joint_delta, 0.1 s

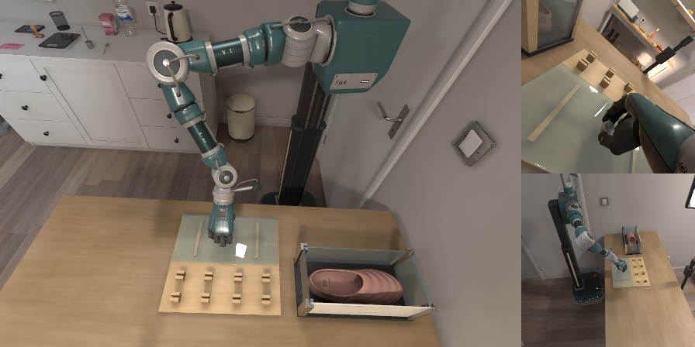R joints 71 82 -128 108 -5 -31 107, 378 -395 40, 0 -1 -100, 99 -17 0, 19, tips 15 29 124, 21 63 125, 4 63 126, -13 57 122, -27 59 109. Torso joints 824. Base. Camera 738 -377 802, -62 13 -77, 14 99 5

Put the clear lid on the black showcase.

R530534505533559497425485t501511498i499494498m500494498r500500500l500500500
